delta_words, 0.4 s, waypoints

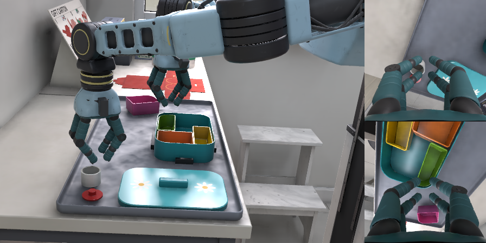R -15 325 1005, -2 100 -1, -92 -2 -39, 16, tips 19 -16 131, 19 16 131, -19 16 131, -19 -15 131. L -145 360 747, 0 100 0, 89 0 45, 12, tips 19 15 131, 19 -14 131, -19 -14 131, -19 14 131. Base. Camera 422, 2 36 93, 100 -6 0

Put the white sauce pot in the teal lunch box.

R left 22 down 1 away 42 tipaway 1 ccw 30 tipright 1t500500500i500499500m500500500r500500500 L left 1 down 10 open 1t500500500i500500500m500500500r500500500 B500500500
